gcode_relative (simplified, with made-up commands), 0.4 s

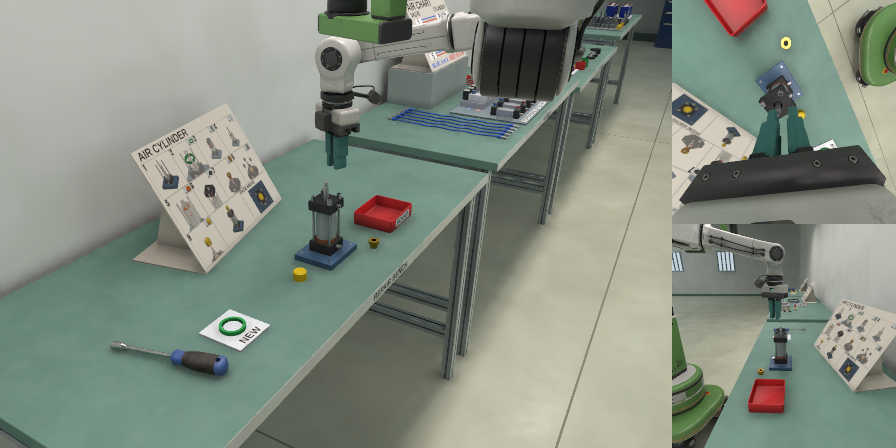R 817 -144 234, 0 1 -100, -99 12 0, 15. Base. Camera -52 676 684, 65 -61 -45, -68 -73 1

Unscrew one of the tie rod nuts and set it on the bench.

G91 G1 X3.2 Y-9.1 Z-56.4 A0.0 B0.0 C-2.6 S14.7
